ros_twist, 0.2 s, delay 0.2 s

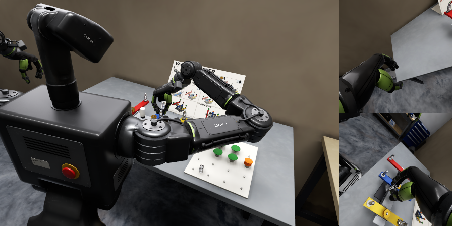R 382 -146 190, 0 0 -100, 9 100 0, 10, tips 15 35 124, 24 60 125, 7 59 125, -10 42 57, -21 42 52. L 328 421 266, 0 0 -100, -100 0 0, 42, tips 15 -19 124, 23 -76 125, 6 -76 125, -10 -40 66, -21 -39 59. Base. Camera -358 -343 660, 83 18 -53, 25 -97 6

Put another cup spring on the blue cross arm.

right_twist: {linear: {x: -0.048, y: 0.122, z: 0.011}, angular: {x: 0.04, y: 0.01, z: 0.21}}
right_gripper: {position: 0.000}
right_thumb: {thumb_x: 0.000, thumb_y: 0.000, thumb_z: 0.000}
right_index: {index_x: 0.000, index_y: 0.000, index_z: 0.000}
right_middle: {middle_x: 0.000, middle_y: 0.000, middle_z: 0.000}
right_ring: {ring_x: 0.000, ring_y: 0.000, ring_z: 0.000}
right_little: {little_x: 0.000, little_y: 0.000, little_z: 0.000}
left_twist: {linear: {x: 0.001, y: 0.003, z: -0.002}, angular: {x: 0.00, y: 0.00, z: 0.00}}
left_gripper: {position: 0.043}
left_thumb: {thumb_x: 0.000, thumb_y: 0.000, thumb_z: 0.000}
left_index: {index_x: 0.000, index_y: 0.000, index_z: 0.000}
left_middle: {middle_x: 0.000, middle_y: 0.000, middle_z: 0.000}
left_ring: {ring_x: 0.000, ring_y: 0.000, ring_z: 0.000}
left_little: {little_x: 0.000, little_y: 0.000, little_z: 0.000}
cmd_vel: {linear: {x: 0.000, y: 0.000}, angular: {z: 0.00}}
